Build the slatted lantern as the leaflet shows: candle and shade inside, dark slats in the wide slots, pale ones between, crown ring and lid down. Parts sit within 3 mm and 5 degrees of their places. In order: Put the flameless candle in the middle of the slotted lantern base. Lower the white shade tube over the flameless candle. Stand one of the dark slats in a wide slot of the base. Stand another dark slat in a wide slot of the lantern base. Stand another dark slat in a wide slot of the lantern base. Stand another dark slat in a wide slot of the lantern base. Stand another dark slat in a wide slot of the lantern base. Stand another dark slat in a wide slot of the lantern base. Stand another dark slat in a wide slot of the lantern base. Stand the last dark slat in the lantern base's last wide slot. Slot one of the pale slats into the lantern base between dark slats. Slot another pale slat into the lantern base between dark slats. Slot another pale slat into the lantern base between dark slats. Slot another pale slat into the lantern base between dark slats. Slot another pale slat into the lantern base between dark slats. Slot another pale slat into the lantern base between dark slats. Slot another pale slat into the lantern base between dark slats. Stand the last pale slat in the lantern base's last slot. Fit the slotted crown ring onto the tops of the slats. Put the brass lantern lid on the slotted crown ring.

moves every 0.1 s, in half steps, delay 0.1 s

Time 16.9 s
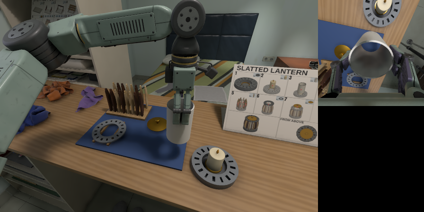C534 R518564341499600500492500400081e429515345

R612492449
R590502458
R568512469
R538528486
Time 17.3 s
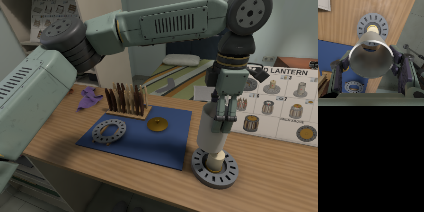C534 R540562330499600500492500400081e452515340

R516542495
R503566501
R499580503
R498572501
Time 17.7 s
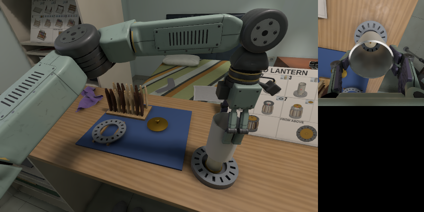C534 R546571328500600500492500400081e457519340

R500550500
R499524498
R500508500
R498500501
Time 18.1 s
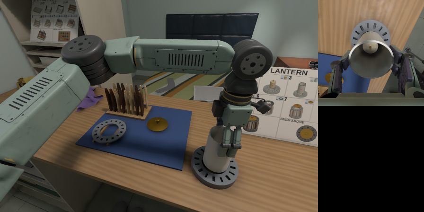C534 R546582328500600500492500400081e456524342

hold
hold
R501504502
R499508503
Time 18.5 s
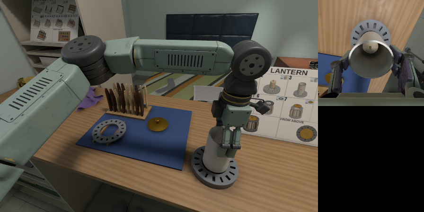C534 R545583328500600500492500400081e456524342

R499516503
R498518501
R500522500
R500520500
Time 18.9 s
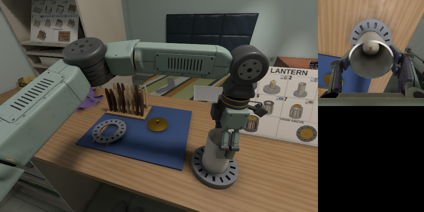C534 R545586329500600500492500400081e456526343

R500516500
R500512500
hold
hold
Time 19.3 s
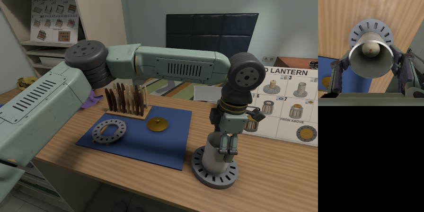C534 R545589329500600500492500400081e456527343

R500502500500500500515
hold
hold
hold
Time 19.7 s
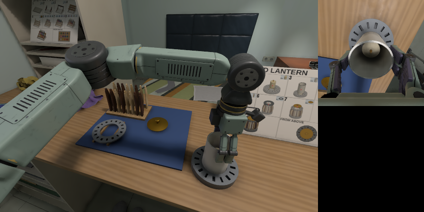C534 R545590329500600500492500400088e456527343

hold
hold
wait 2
R500476500
R500454500500498500460
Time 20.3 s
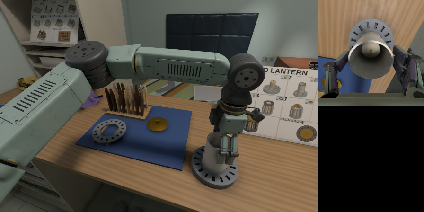C534 R545590329500600500492500400096e456527343

R495442503500496500460
R489446509500494500460
R480452522500488500460
R471458532500480500460
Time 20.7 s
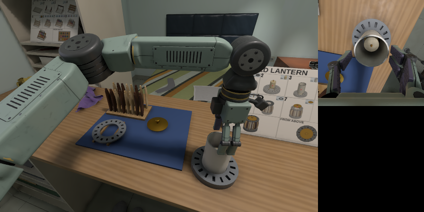C534 R544579330500600500494500400083e455522342

R454464547498466501460e456494513
R439468561499454503460e442506520
R425480577501444502460e430502520
R412488590500438500466
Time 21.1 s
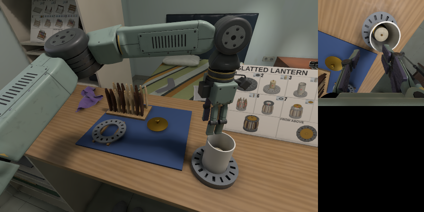C534 R535571339500600500517500402048e446521344

R405496597500434500500
R407500593500434500500
R408502595501432502500
R405502597499432503500
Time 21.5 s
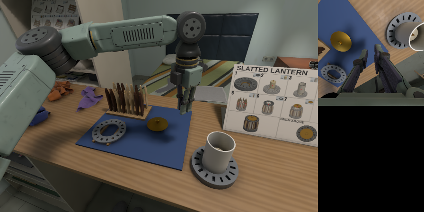C534 R516570358501600500560500420014e427519347

R404502595498432501500
R406502591500436500500e438520503
R406502591501450502500e444528504
R406504591501466502500
